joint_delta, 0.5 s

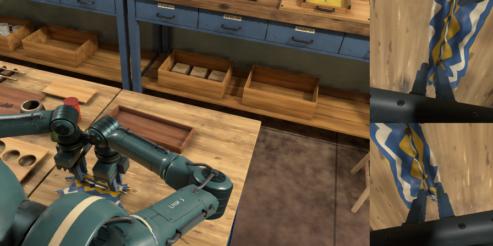R joints 67 21 -83 98 63 -90 -15, 438 -38 37, 9 0 -100, 100 1 9, 20. L joints 58 26 -72 101 57 -96 -21, 438 73 36, 9 0 -100, -100 0 -9, 14. Torso joints 388. Base. Camera -148 -415 816, 74 23 -63, 33 -94 4

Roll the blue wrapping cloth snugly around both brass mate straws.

L500500500500500500500496 B500500500
